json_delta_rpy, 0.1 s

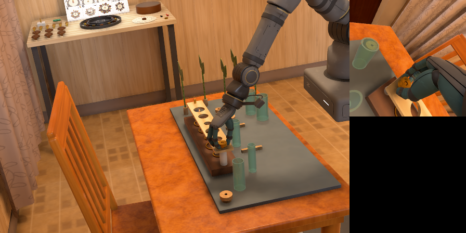R 530 195 113, -1 1 -100, 93 36 -1, 20, tips 14 23 104, 18 57 105, 3 56 105. Base. Camera 752 1483 845, -6 -90 -43, -99 12 -11

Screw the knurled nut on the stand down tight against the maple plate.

{"arm": {"position": {"x": -0.7, "y": 0.3, "z": 0.2}, "rotation": {"roll": -0.1, "pitch": 0.1, "yaw": -5.8}, "grip": 0.06}}
